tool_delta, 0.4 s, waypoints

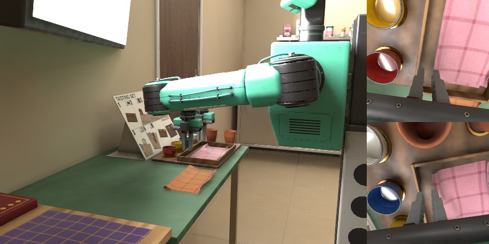R 85 361 1619, 0 100 0, 93 0 -37, 14. L 20 363 1449, 0 100 0, 93 0 -37, 14. Base. Camera 423, 0 17 98, 100 -1 0

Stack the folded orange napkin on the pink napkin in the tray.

R394515493500500499500 L394518490500500499500 B500500500
